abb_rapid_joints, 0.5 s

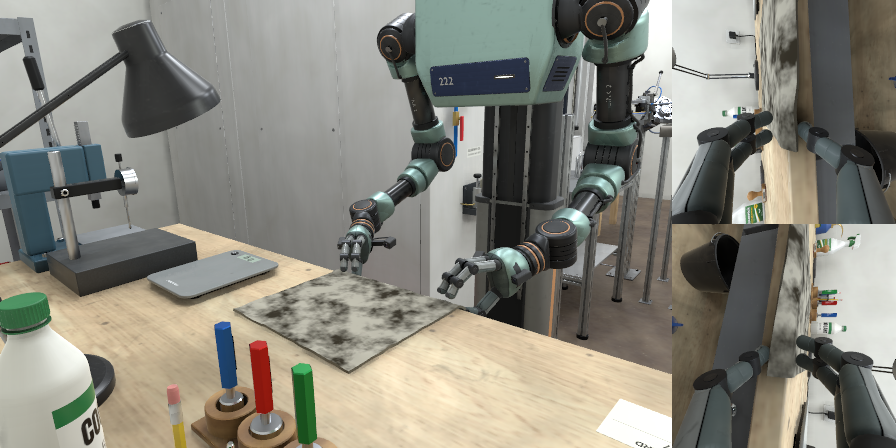R joints -26 -3 99 85 -33 -98, 437 -95 896, 80 53 -26, 22 14 97, 27, tips 0 -24 146, 12 21 146, -12 21 146. L joints -30 -2 103 89 -22 -97, 437 141 906, 90 -36 -26, -24 10 -97, 26, tips 0 23 146, 12 -20 147, -12 -20 147. Torso joints 830. Camera 1083 530 1241, -68 -69 -26, -70 71 -5
T_ROB_R: MoveAbsJ [-25.9,-3.4,98.9,85.0,-32.7,-97.9], vmax, fine, tool0;
T_ROB_R: g_MoveTo 27.5;
T_ROB_R: Set_thumb [0.0,-23.5,145.9];
T_ROB_R: Set_index [11.5,21.4,146.3];
T_ROB_R: Set_middle [-11.5,20.6,146.4];
T_ROB_L: MoveAbsJ [-30.0,-2.5,103.2,88.7,-21.7,-97.2], vmax, fine, tool0;
T_ROB_L: g_MoveTo 26.3;
T_ROB_L: Set_thumb [0.0,23.3,146.0];
T_ROB_L: Set_index [11.5,-20.2,146.8];
T_ROB_L: Set_middle [-11.5,-20.1,146.8];
Set_torso [829.6];

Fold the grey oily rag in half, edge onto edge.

T_ROB_R: MoveAbsJ [-26.1,-3.4,99.8,84.4,-32.7,-97.1], vmax, fine, tool0;
T_ROB_R: g_MoveTo 2.6;
T_ROB_R: Set_thumb [0.0,-15.4,145.0];
T_ROB_R: Set_index [11.5,14.0,146.3];
T_ROB_R: Set_middle [-11.5,11.9,146.5];
T_ROB_L: MoveAbsJ [-29.9,-2.4,103.0,90.5,-21.8,-99.0], vmax, fine, tool0;
T_ROB_L: g_MoveTo 7.3;
T_ROB_L: Set_thumb [0.0,13.4,145.7];
T_ROB_L: Set_index [11.5,-9.9,146.8];
T_ROB_L: Set_middle [-11.5,-9.8,146.8];
